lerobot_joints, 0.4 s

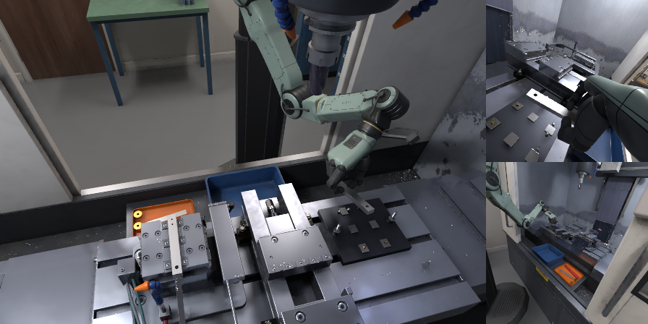R joints -62 37 89 -51 -113 84, 510 468 1047, 26 13 -96, 72 -69 11, 6, tips 22 38 128, 24 72 131, 8 54 75, -13 51 67. Torso joints 669. Base. Camera 1119 414 1730, -64 -26 -73, -39 92 2
{"j1.pos": -62.2, "j2.pos": 36.9, "j3.pos": 88.7, "j4.pos": -50.8, "j5.pos": -112.7, "j6.pos": 84.3, "grip.pos": 5, "thumb_x.pos": 21.9, "thumb_y.pos": 37.8, "thumb_z.pos": 128.2, "index_x.pos": 24.0, "index_y.pos": 71.6, "index_z.pos": 130.8, "middle_x.pos": 8.0, "middle_y.pos": 54.2, "middle_z.pos": 75.5, "ring_x.pos": -13.4, "ring_y.pos": 51.1, "ring_z.pos": 67.2, "t1.pos": 668.8, "forward.pos": 0.0, "left.pos": 0.0, "turn_left.pos": 0.0}

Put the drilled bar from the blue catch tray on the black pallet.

{"j1.pos": -59.7, "j2.pos": 47.9, "j3.pos": 66.7, "j4.pos": -44.9, "j5.pos": -113.2, "j6.pos": 94.2, "grip.pos": 0, "thumb_x.pos": 23.5, "thumb_y.pos": 49.7, "thumb_z.pos": 123.2, "index_x.pos": 26.3, "index_y.pos": 59.5, "index_z.pos": 124.4, "middle_x.pos": 8.1, "middle_y.pos": 53.7, "middle_z.pos": 75.9, "ring_x.pos": -13.4, "ring_y.pos": 50.9, "ring_z.pos": 67.7, "t1.pos": 668.8, "forward.pos": 0.0, "left.pos": 0.0, "turn_left.pos": 0.0}
